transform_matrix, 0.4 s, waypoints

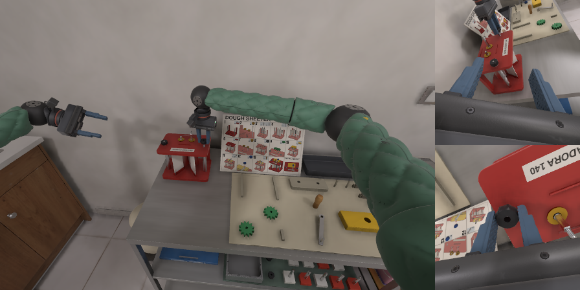R 856 -96 1078, 0 0 -100, 45 89 0, 30. L 854 301 1198, -11 -95 -31, -79 27 -55, 65. Base. Camera 153 -14 1565, 79 -16 -59, -20 -98 0
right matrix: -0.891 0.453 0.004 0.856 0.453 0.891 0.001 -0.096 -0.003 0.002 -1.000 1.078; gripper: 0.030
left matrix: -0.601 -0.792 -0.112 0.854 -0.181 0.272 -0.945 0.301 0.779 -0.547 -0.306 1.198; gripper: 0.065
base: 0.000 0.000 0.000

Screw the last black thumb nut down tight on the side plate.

right matrix: -0.891 0.453 0.004 0.856 0.453 0.891 0.001 -0.096 -0.003 0.003 -1.000 1.067; gripper: 0.000
left matrix: -0.601 -0.792 -0.113 0.854 -0.181 0.272 -0.945 0.301 0.779 -0.547 -0.306 1.198
